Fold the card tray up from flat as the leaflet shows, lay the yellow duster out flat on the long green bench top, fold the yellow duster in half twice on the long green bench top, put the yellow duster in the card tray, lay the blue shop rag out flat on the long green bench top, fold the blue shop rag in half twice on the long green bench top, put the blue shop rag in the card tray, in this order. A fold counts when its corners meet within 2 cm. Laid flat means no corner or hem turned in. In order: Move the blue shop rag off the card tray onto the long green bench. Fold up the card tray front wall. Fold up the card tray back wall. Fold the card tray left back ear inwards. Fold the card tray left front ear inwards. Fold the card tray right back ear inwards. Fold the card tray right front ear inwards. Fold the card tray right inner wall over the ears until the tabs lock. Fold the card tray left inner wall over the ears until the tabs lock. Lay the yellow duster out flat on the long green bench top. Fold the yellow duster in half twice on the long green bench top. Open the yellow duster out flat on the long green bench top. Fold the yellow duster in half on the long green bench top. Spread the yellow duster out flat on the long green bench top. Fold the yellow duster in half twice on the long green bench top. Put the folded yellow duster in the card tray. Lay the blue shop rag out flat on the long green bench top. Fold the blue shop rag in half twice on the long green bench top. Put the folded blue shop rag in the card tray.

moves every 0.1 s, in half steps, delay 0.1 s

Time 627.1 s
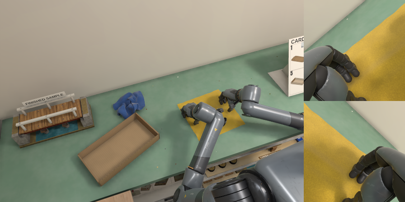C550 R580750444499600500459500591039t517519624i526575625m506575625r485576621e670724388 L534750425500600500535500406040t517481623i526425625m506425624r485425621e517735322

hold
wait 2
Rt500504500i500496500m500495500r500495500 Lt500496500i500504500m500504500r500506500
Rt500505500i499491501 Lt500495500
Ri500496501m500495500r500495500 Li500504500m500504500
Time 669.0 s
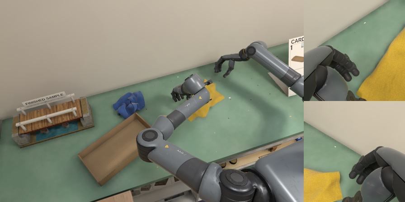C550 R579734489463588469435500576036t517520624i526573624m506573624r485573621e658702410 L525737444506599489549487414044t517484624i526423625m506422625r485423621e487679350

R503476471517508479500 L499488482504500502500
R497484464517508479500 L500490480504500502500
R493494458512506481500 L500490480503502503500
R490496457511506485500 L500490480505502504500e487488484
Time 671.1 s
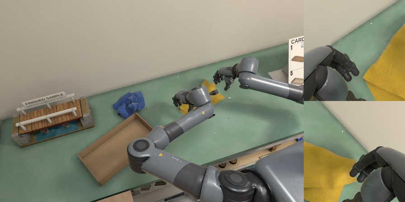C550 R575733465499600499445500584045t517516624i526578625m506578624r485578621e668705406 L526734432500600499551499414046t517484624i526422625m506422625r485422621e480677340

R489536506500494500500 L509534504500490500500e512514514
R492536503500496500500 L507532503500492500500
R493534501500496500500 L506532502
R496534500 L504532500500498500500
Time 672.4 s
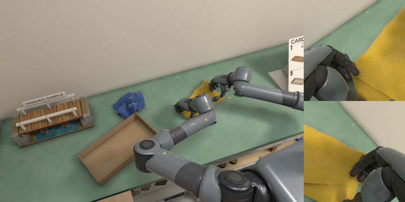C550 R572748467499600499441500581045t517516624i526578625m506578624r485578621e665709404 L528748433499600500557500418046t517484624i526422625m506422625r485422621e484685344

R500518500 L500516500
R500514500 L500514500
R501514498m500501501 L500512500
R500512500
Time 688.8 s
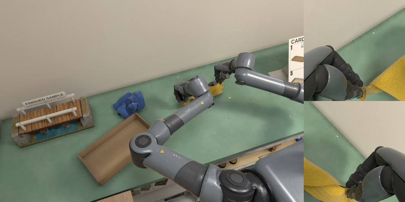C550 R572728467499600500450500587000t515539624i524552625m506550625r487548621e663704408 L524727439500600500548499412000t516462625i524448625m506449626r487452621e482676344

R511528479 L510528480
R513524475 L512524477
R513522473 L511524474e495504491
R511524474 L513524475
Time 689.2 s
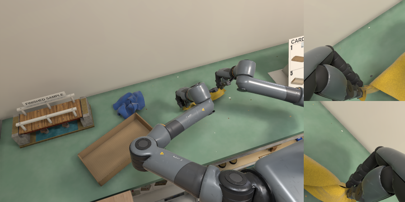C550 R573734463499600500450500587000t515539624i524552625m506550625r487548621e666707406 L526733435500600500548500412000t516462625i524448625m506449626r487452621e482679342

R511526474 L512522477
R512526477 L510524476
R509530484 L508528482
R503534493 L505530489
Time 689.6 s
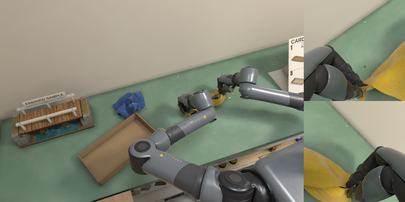C550 R576739457499600500450500586000t515539624i524552625m506550625r487548621e670710402 L529739430500600500548500412000t516462625i524448625m506449626r487452621e481681340

R497534501 L500530500
R496528509 L496530505
R496520509 L497522507
R496514505 L497514507
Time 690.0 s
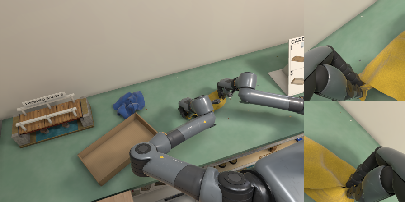C550 R576746457499600500450500586000t515539624i524552625m506550625r487548621e670712401 L529745429500600499548499412000t516462625i524448625m506449626r487452621e481684340

R497508501
hold
hold
hold
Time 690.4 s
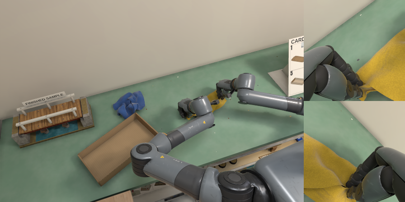C550 R575748458499600500450500586000t515539624i524552625m506550625r487548621e670713400 L529747430500600500548499412000t516462625i524448625m506449626r487452621e482685340

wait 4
R500504500
R500508500
R500506500
hold
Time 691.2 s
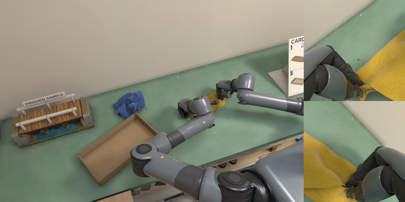C550 R575749458499600500450500586000t515539624i524552625m506550625r487548621e670713400 L529747430500600500548499412000t516462625i524448625m506449626r487452621e482685340

hold
L500502500
hold
L500500500
hold
Rt503513496i499493498m500500499r500505501
Rt502496499i501509500m500513500r499515501
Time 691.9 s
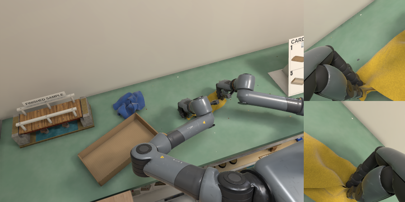C550 R575749458499600500450500587000t515539624i524552625m506550625r487548621e670713400 L529747430500600500548499412000t516462625i524448625m506449626r487452621e482685340

Rt502482500i502519501m500522501r498526502
Rt502478500i502522500m500519500r498519500
R500498500t501481500i502519499m500515500r499509499
Rt500491499i501509498r499506498
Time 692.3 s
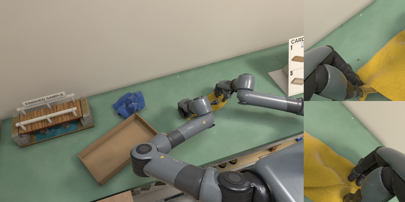C550 R575749458499600500450500586031t517522624i526570626m506570625r485571622e670713400 L529747430500600500548499412000t516462625i524448625m506449626r487452621e482685340

Ri500503499
hold
Rr500502500
hold
R500502500
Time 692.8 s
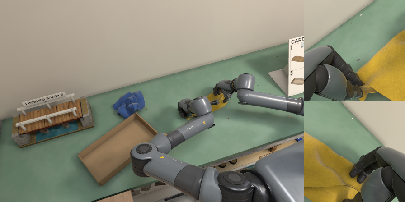C550 R575749458499600500450500587042t517517623i526576624m506576625r485576621e670713400 L529747430500600500548499412000t516462625i524448625m506449626r487452621e482685340

hold
R500502500
R500502500
hold
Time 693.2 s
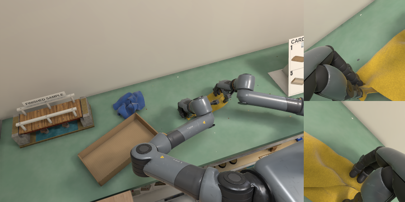C550 R575749458499600500450500586042t517517623i526576624m506576625r485576621e670713400 L529747430500600500548499412000t516462625i524448625m506449626r487452621e482685340

hold
hold
R501484498500496500500
R501470498500490500500
R503462499500478500500
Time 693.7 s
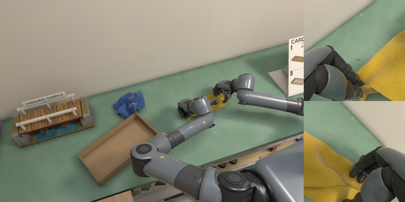C550 R575748458499600500449500586042t517517623i526576624m506576625r485576621e670713400 L529747430500600500548499412000t516462625i524448625m506449626r487452621e482685340

R503462497500470500500
R504472495500466500500
R505484493500464500500
R504488495500464500500
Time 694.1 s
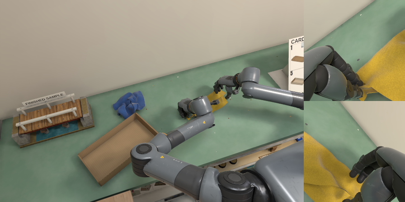C550 R576741457500600500433500574042t517517623i526576624m506576625r485576621e673708402 L529747430500600500548499412000t516462625i524448625m506449626r487452621e482685340

R504490495500464500500
R505490493500464500500
R505490493500466500500
R504490495498466499500
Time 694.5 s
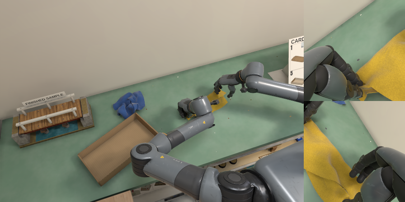C550 R577739456500600500415500553042t517517623i526576624m506576625r485576621e677704403 L529747430500600500548499412000t516462625i524448625m506449626r487452621e482685340

R504490495498464499500
R504490495499464502500
R504492495499466502500
R504496495500466500500
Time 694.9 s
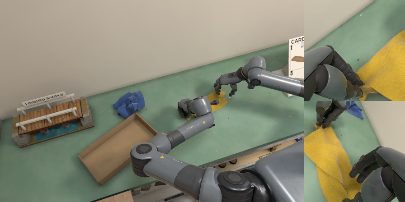C550 R577737455500600500404500529042t517517623i526576624m506576625r485576621e678700405 L529747430500600500548499412000t516462625i524448625m506449626r487452621e482685340

R502498494500464500500
R502500494500464500500
R502502496498464499500
R502502496498466499500
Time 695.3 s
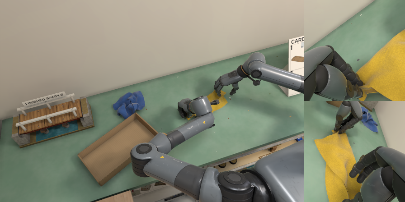C550 R578736454499600500400499502042t517517623i526576624m506576625r485576621e676698406 L529747430500600500548499412000t516462625i524448625m506449626r487452621e482685340

R502500496500466500500
R502502494500464500500
R502502496500464500500
R502502496501468498500
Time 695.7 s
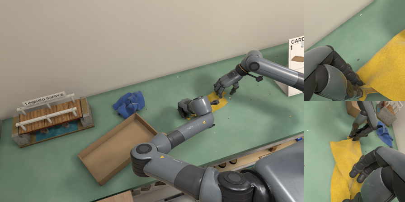C550 R578737453500600499403499476042t517517623i526576624m506576625r485576621e672697409 L529747430500600500548499412000t516462625i524448625m506449626r487452621e482685340

R502502496501472498500
R502502496500478500500
R501500498500484500500
hold
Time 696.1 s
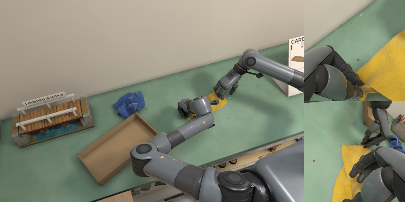C550 R578737452500600500410500456042t517517623i526576624m506576625r485576621e668697410 L529747430500600500548499412000t516462625i524448625m506449626r487452621e482685340

R500500500500498500500
hold
hold
R497506497500494500500
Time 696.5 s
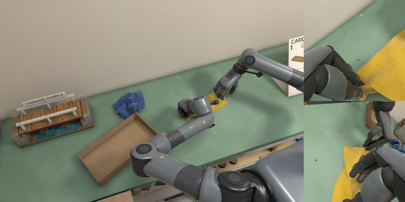C550 R578737452500600500412500452042t517517623i526576624m506576625r485576621e667697411 L529747430500600500548499412000t516462625i524448625m506449626r487452621e482685340

R493514491500486500500
R486522486498478499500
R483528484500474500500
R486532488500474500500
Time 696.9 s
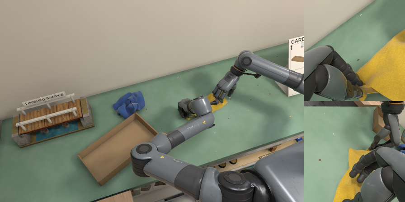C550 R576741450500600499418500442042t517517623i526576624m506576625r485576621e664698411 L529747430500600500548499412000t516462625i524448625m506449626r487452621e482685340

R489532489500478500500
R491528490500484500500
R494520493501492498500
R497512497501496498500
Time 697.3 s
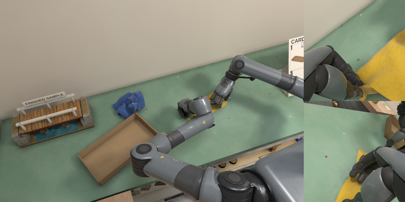C550 R574747448500600499428500431042t517517623i526576624m506576625r485576621e659700412 L529747430500600500548499412000t516462625i524448625m506449626r487452621e482685340

hold
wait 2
R500502500
R500510500
R500516500
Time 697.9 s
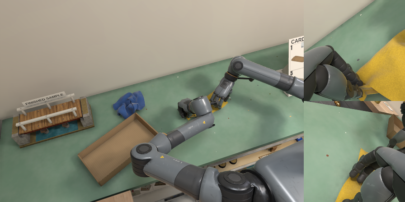C550 R573749448501600500428500430042t517517623i526576624m506576625r485576621e658700412 L529747430500600500548499412000t516462625i524448625m506449626r487452621e482685340

R500516500
R502514501
R502510501
R502508501t500501501
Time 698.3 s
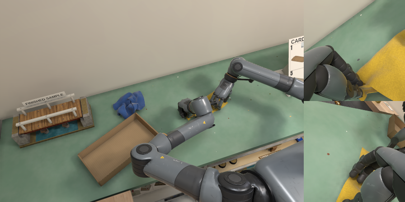C550 R573750448500600500429500430042t517517623i526576624m506575624r485576621e657701412 L529747430500600500548500412000t516462625i524448625m506449626r487452621e482685340

R502506501m500502501
hold
hold
hold
hold
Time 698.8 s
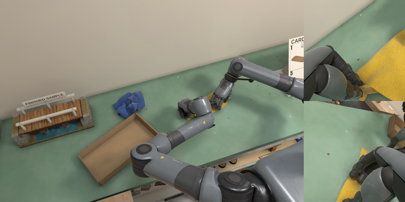C550 R573750448501600500428500430041t517518624i526576624m506576624r485576621e657701412 L529747430500600500548500412000t516462625i524448625m506449626r487452621e482685340

Rm500502501
R500506500
hold
Rt500500499
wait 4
R502504501
R502504501500500500500m500503501
R500506500
hold
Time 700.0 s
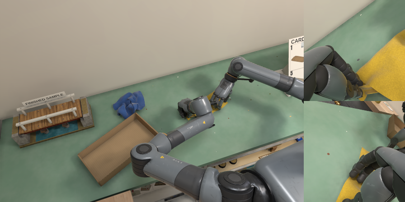C550 R573750448500600500429500430041t517518623i526576624m506576625r485576621e658701412 L529747430500600500548499412000t516462625i524448625m506449626r487452621e482685340

Rt500500501
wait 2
R502506494t500499500
R505504487
R510504482m500502501
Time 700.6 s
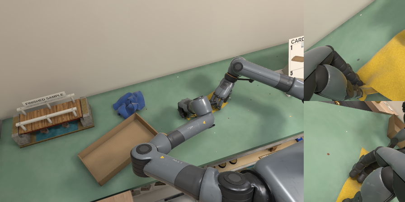C550 R573750447500600500428500430042t517518624i526576624m506576625r485576621e658701411 L529747430500600500548499412000t516462625i524448625m506449626r487452621e482685340

R510504480
R510504480
R508504480
R510504480
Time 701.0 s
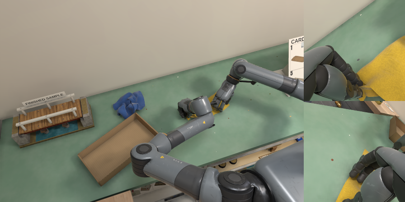C550 R575750444500600500428500430042t517517624i526576624m506577625r485576621e662702410 L529747430500600500548499412000t516462625i524448625m506449626r487452621e482685340

R510504480m500501501
R509504478
R509504478
R509504484
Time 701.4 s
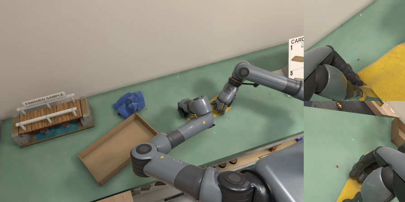C550 R577750439500600500428500430042t517517624i526576624m506576625r485576621e665703409 L529747430500600500548499412000t516462625i524448625m506449626r487452621e482685340

hold
Rm500501500
hold
hold
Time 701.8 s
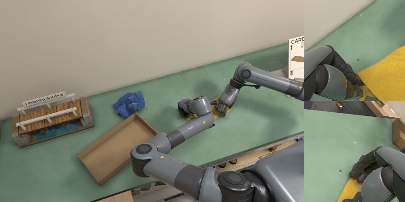C550 R578750437500600500428500430042t517517624i526576624m506576625r485576621e667703408 L529747430500600500548499412000t516462625i524448625m506449626r487452621e482685340

R503492499
R503484497
R503474497
R505468493499500497500m500499500
R506468492
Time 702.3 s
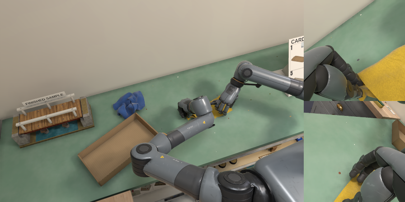C550 R578747437500600500428500430042t517517624i526576624m506577625r485576621e668702408 L529747430500600500548499412000t516462625i524448625m506449626r487452621e482685340

R506472492
R506478492
R505486493
R502494496
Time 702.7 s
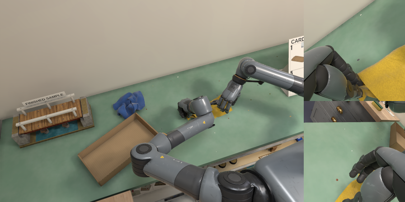C550 R579741435501600500428501430042t517517624i526576624m506576625r485576621e669700408 L529747430500600500548499412000t516462625i524448625m506449626r487452621e482685340

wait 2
R500500500
hold
Rt500497500i500505501m500496498r500499500
Rt500488501i501514502m500483488r501488496
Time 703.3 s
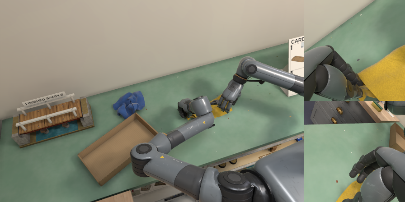C550 R580740435501600499428500430042t517517624i526576624m506576625r485576621e670700408 L529747430500600500548499412000t516462625i524448625m506449626r487452621e482685340

Rt500478500i502522501m500470469r502468476
Rt500475498i502521499m500474459r502466457
Rt500481497i501516497m500485467r501479457
Rt500489498m500496483r500494472
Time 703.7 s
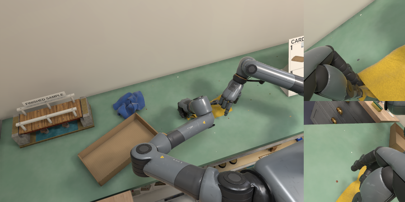C550 R580740435501600499428500430058t517498624i528597626m506547596r487546598e670700408 L529747430500600500548499412000t516462625i524448625m506449626r487452621e482685340

Rm500498493r500501488
Rm500500495r500500493
Rr500500496
Rt500503501i499493501
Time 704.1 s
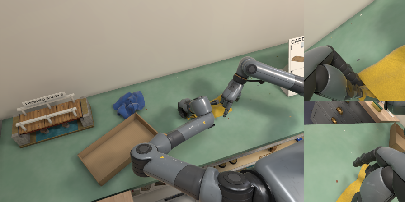C550 R580740435501600499428500430070t517487622i529605624m506543577r487541569e670700408 L529747430500600500548499412000t516462625i524448625m506449626r487452621e482685340

R500502500500506500500t500508502i499487502
R497506501500514500500t500511502i498485501
R496510505499522502500t500510501i499488500
R495510507499528502500t500512500i499490500
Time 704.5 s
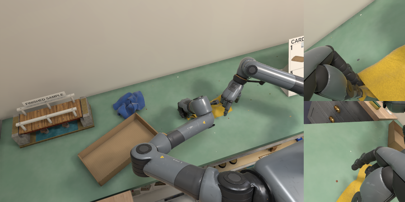C550 R579740435501600499425500434058t517494624i528593625m506544575r487540567e671700408 L529747430500600500548499412000t516462625i524448625m506449626r487452621e482685340

R494512504500530500500t500510500i499489500
R494514504502530501500t500510500i499488500
R493518506502526501500t500511500i499491500
R492518508500524500500t500510500
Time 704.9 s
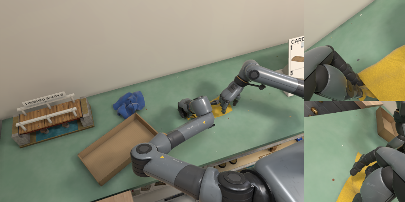C550 R578743436501600499413500451038t517507624i526579625m506544575r487540567e674702405 L529747430500600500548499412000t516462625i524448625m506449626r487452621e482685340

R494518504500518500500t500508500
R495514502502512501500t500499499i500496499
R497506501502508501500t500503499i499491498m500500498r500500498
R498502499t500502500i500501500m500501500r500501500
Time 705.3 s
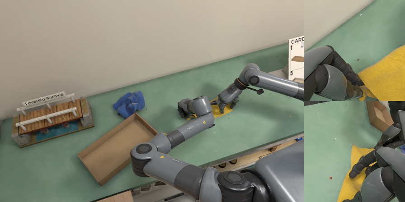C550 R577747438500600499407500464026t517516624i526574625m506544575r487540567e675704404 L529747430500600500548499412000t516462625i524448625m506449626r487452621e482685340

Rt500505500i500499500m500500499r500500499
R500500500t500502500i501505501m500500501r500500501
R500502500
R500510500
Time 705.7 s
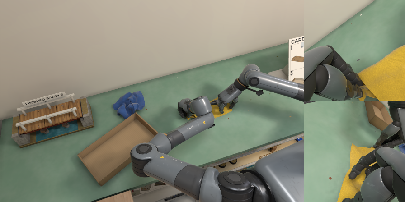C550 R577747437500600500406500466022t517519623i526572625m506544574r487540566e675704404 L529747430500600500548499412000t516462625i524448625m506449626r487452621e482685340

R497520501
R497520501
R500516500
R502512501
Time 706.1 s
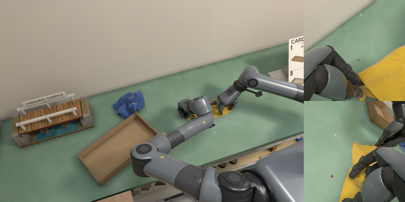C550 R576750438500600499406500465023t517519623i526573625m506544575r487540567e675705403 L529747430500600500548499412000t516462625i524448625m506449626r487452621e482685340

R502510501498500499500
R502508501i500501500
Rt500499501
hold
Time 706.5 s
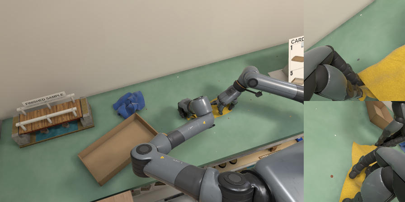C550 R576750438500600499406499465023t517519623i526573625m506544575r487540567e674705403 L529747430500600500548500412000t516462625i524448625m506449626r487452621e482685340

hold
hold
R502506501501500498500
hold
